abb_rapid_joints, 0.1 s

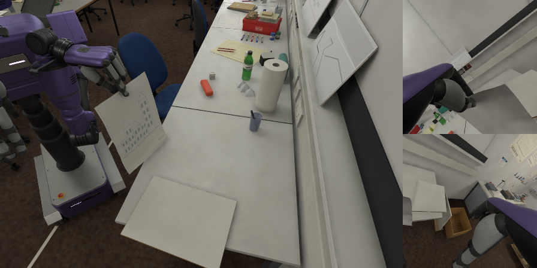R joints 108 7 -63 102 66 -116 83, 661 52 435, 0 0 -100, 100 0 0, 168, tips 26 -18 216, 37 182 218, 7 183 219, -22 184 213, -49 181 180. L joints 55 -16 -13 142 -75 -116 -12, 597 432 399, 31 37 -87, -56 -67 -49, 0, tips 22 -66 219, 30 -89 220, 11 -79 109, -17 -75 98, -39 -73 89. Torso joints 320. Camera 1433 297 977, -58 36 -73, 53 85 0
T_ROB_R: MoveAbsJ [108.0,7.4,-62.8,102.4,66.1,-116.3,82.7], vmax, fine, tool0;
T_ROB_R: g_MoveTo 168.0;
T_ROB_R: Set_thumb [26.2,-18.4,216.2];
T_ROB_R: Set_index [36.9,182.3,218.3];
T_ROB_R: Set_middle [6.9,183.1,219.3];
T_ROB_R: Set_ring [-21.9,183.8,212.8];
T_ROB_R: Set_little [-49.1,180.7,180.0];
T_ROB_L: MoveAbsJ [55.2,-15.7,-12.7,141.7,-74.9,-116.1,-11.9], vmax, fine, tool0;
T_ROB_L: g_MoveTo 0.0;
T_ROB_L: Set_thumb [21.8,-66.2,218.9];
T_ROB_L: Set_index [29.5,-89.0,219.5];
T_ROB_L: Set_middle [11.2,-78.8,109.3];
T_ROB_L: Set_ring [-17.3,-74.9,98.0];
T_ROB_L: Set_little [-38.6,-73.1,89.1];
Set_torso [320.5];

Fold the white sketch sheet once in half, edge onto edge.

T_ROB_L: g_MoveTo 0.1;
T_ROB_L: Set_thumb [27.2,-78.7,214.6];
T_ROB_L: Set_index [30.7,-80.8,216.9];
T_ROB_L: Set_middle [11.2,-78.8,109.2];
T_ROB_L: Set_ring [-18.1,-75.0,97.7];
T_ROB_L: Set_little [-38.1,-73.0,89.4];
